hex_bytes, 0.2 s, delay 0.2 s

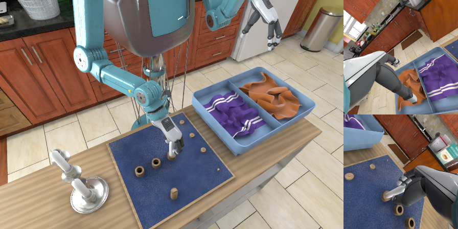R 10 611 381, 0 100 0, 65 1 -76, 32, tips 15 24 124, 24 71 125, 7 71 125. L 316 341 659, 0 100 0, -70 0 72, 96, tips 15 12 123, 21 -106 124, 4 -106 125. Base. Camera 713, 1 75 66, 100 -2 0

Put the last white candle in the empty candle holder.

800800800800800800C838018008048067E97F67F97F6805800800800800800800000800800800800800800800800800800800800
